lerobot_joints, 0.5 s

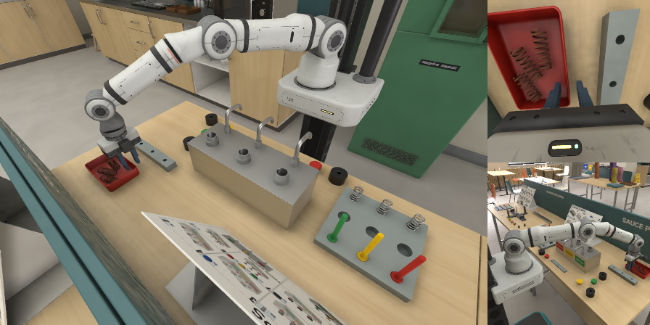R joints 26 78 37 0 65 64, 732 -331 31, 0 1 -100, -100 0 0, 30. Torso joints 580. Base. Camera 903 322 556, -55 -46 -70, -63 78 -2
{"j1.pos": 26.3, "j2.pos": 77.9, "j3.pos": 37.3, "j4.pos": 0.3, "j5.pos": 65.0, "j6.pos": 63.5, "grip.pos": 27, "t1.pos": 580.1, "forward.pos": 0.0, "left.pos": 0.0, "turn_left.pos": 0.0}

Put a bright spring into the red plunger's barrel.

{"j1.pos": 26.2, "j2.pos": 76.1, "j3.pos": 38.0, "j4.pos": 0.3, "j5.pos": 66.1, "j6.pos": 63.6, "grip.pos": 27, "t1.pos": 580.2, "forward.pos": -0.1, "left.pos": 0.0, "turn_left.pos": 0.0}
